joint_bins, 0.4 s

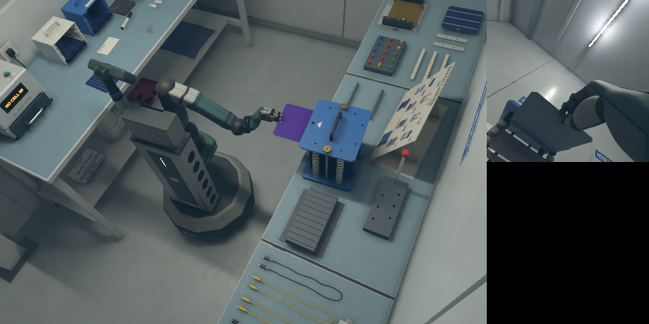R joints 90 -5 127 -71 1, 80 -528 225, 2 -100 4, -2 4 100, 0, tips 15 42 124, 24 52 125, 6 53 125. Torso joints 237. Base. Camera -818 -994 1564, 42 33 -85, 40 -90 -16

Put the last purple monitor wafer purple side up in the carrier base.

128 137 119 128 128 0 128 128 128 128 128 128 128 128 128 128 128 128 128
